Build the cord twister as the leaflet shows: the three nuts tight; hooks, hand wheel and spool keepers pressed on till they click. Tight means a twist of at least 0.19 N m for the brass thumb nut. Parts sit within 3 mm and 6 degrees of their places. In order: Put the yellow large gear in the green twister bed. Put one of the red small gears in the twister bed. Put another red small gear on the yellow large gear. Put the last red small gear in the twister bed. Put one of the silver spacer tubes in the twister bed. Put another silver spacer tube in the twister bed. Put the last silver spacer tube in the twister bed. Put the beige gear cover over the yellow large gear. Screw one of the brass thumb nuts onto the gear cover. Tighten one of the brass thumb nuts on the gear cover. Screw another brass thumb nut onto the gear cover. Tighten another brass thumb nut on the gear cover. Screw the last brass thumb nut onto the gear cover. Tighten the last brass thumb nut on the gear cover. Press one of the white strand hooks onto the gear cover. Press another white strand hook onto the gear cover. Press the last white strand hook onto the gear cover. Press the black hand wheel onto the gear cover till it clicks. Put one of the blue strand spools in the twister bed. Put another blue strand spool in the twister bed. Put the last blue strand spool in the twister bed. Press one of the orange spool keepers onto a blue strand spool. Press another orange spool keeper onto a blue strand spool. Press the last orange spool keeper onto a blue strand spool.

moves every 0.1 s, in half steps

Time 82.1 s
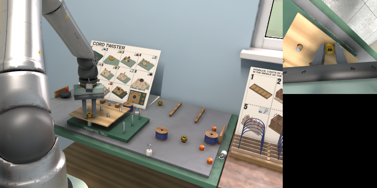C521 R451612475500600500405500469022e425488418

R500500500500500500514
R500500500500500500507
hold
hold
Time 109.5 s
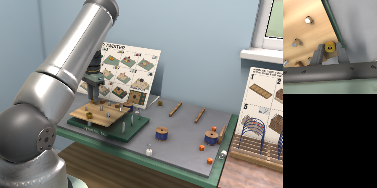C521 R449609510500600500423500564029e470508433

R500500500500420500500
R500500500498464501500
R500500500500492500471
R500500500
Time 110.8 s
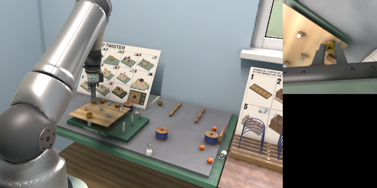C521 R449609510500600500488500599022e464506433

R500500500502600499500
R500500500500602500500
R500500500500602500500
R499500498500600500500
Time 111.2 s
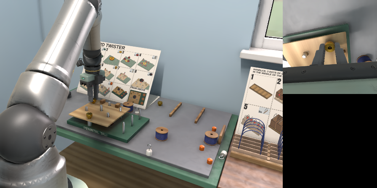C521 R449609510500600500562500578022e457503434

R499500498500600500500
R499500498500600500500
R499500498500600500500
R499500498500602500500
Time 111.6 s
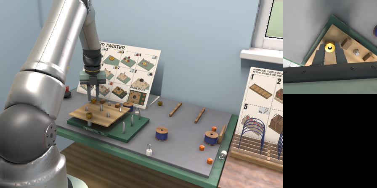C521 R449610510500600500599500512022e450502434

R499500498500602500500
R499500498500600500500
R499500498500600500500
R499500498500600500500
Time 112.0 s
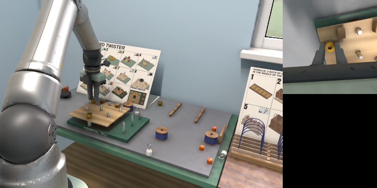C521 R449610510500600500579500438022e443502434

R499500498500600500500
R499500498500600500500
R499500498500602500500
R499500498500602500500
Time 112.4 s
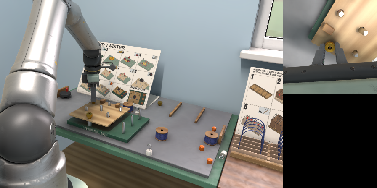C521 R449610510500600500512500401022e436503434

R499500498500600500500
R499500498500600500500
R499500498500602500500
R499500498500600500500
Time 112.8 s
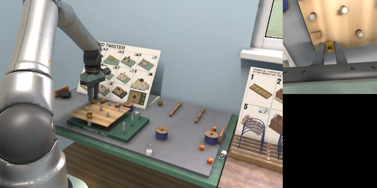C521 R449610510500600500438500422022e429505435

R499500498500600500500
R499500498500578500500
R499500498500536500500
hold
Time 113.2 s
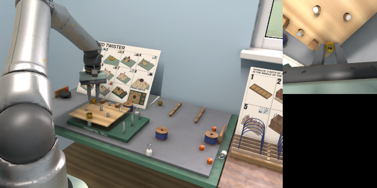C521 R449610510500600500406500466022e424507435

hold
R499500498500498500515
R499500498500498500507
R500500500499496498500
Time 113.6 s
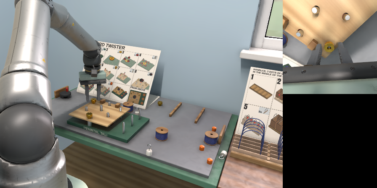C521 R449609510500600501406500466029e424507435

R500502500497484499500
R500500500500466500500
R503498501501434502500
R500498500500406500500
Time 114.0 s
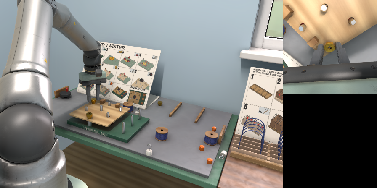C521 R449610510500600500420500440029e427506435

R501500502500396500500
R500500500500396500500
R500500500500394500500
R500500500500394500500
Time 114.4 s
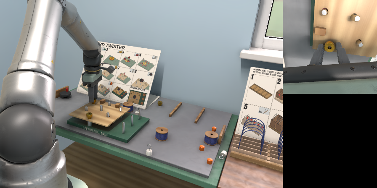C521 R449610510500600500489500401029e434504434

R500500500500396500500
R500500500498394501500
R500500500497394499500
R502500499500394500500
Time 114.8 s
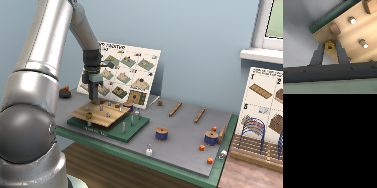C521 R449610510501600499565499424029e441503434

R500498500500394500500
R500500500500396500500
R500502500500394500500
R500500500500394500500
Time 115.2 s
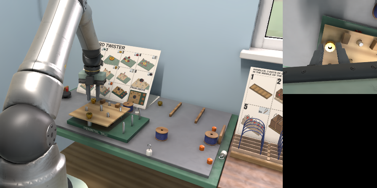C521 R449610510501600500600499497029e449502434

R500500500498394501500
R500500500498396501500
R500500500500396500500
R500500500500394500500
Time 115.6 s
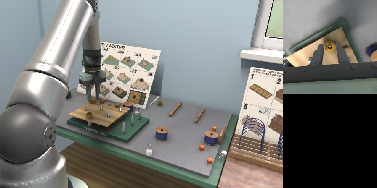C521 R449609510500600500571500571029e456503433

R500500500500394500500
R501500502500394500500
R500500500500394500500
R500500500500394500500
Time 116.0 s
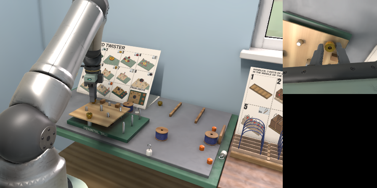C521 R449609510500600500496500600029e464505433

R500500500500394500500
R500502500500394500500
R500500500500394500500
R500500500500402500500
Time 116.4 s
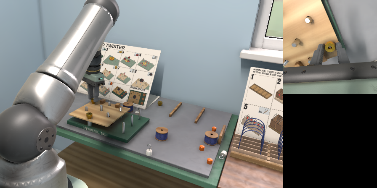C521 R449609510500600500424500564029e471509433

R500500500500440500500
R500500500500480500471
hold
hold
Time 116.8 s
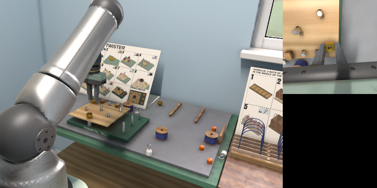C521 R449609510500600500409500541022e473510433

hold
R500500500500508500500
R500500500500544500500
R500502500500582500500
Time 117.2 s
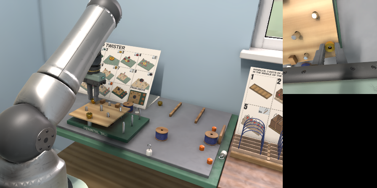C521 R449609510500600500421500562022e472509433

R500502500500600500500
R500502500500602500500
R500502500500600500500
R500502500500600500500
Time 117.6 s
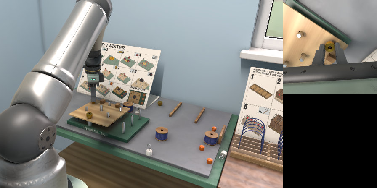C521 R449609510500600500488500599022e465506433

R500502500502602499500
R500502500502602499500
R500502500500600500500
R500502500500600500500
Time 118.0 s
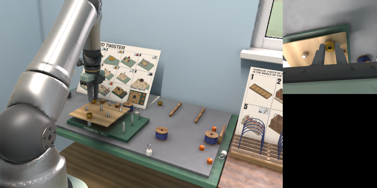C521 R449609510500600500562499579022e458504433

R499502498500602500500
R499502498500602500500
R499502498500600500500
R499502498500600500500
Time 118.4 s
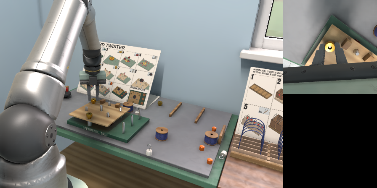C521 R449610510500600501599500512022e451503434

R499502498500600500500
R499502498500600500500
R499502498500602500500
R499502498500602500500
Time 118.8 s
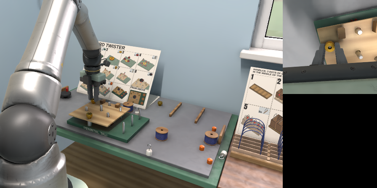C521 R449610510501600500578500438022e444502434

R499502498500600500500
R499502498500600500500
R499502498500602500500
R499502498500602500500
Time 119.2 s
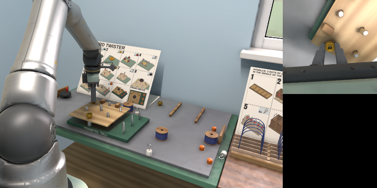C521 R449610510501600500511500401022e437503434

R499502498500600500500
R499502498500600500500
R499502498500602500500
R499502498500600500500
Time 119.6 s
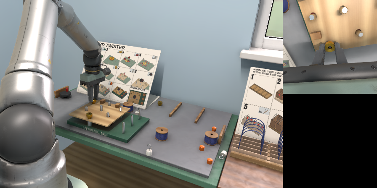C521 R449610510500600500438500422022e430505435

R499502498500600500500
R499502498500594500500
R499502498500558500500
hold
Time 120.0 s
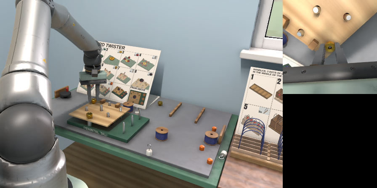C521 R449610510500600500406500466022e424507435

hold
hold
R500502500500500500514
R500502500500500500507
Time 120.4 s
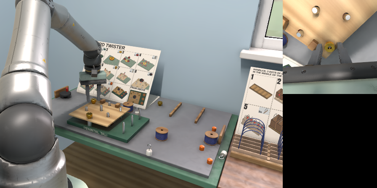C521 R449610510500600500406500466036e424507435

R500500500
hold
R500498500500490500500
R500498500500476500500
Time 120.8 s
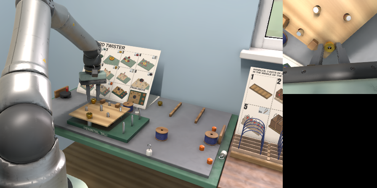C521 R449610510500600500408500461029e424507435

R500498500500450500500
R500500500500418500500
R500500500500400500500
R500500500500394500500
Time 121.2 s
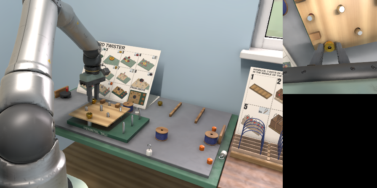C521 R449610510500600500450500413029e429505435

R500500500500392500500
R500500500500392500500
R500500500499394498500
R500500500497394499500
